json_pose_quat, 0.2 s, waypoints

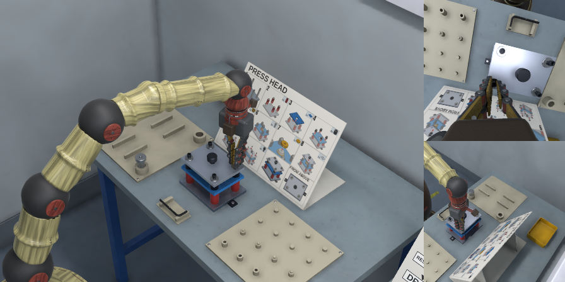R 679 -183 128, 0 0 -100, -6 100 0, 10. Base. Camera -514 -1050 1470, 59 47 -65, 62 -79 -1
{"arm": {"position": [0.679, -0.183, 0.128], "rotation": [0.002, 0.032, -0.999, -0.002], "gripper": 0.010}, "base": [0.000, 0.000, 0.000]}

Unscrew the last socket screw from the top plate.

{"arm": {"rotation": [0.003, 0.274, -0.962, -0.002], "gripper": 0.007}}
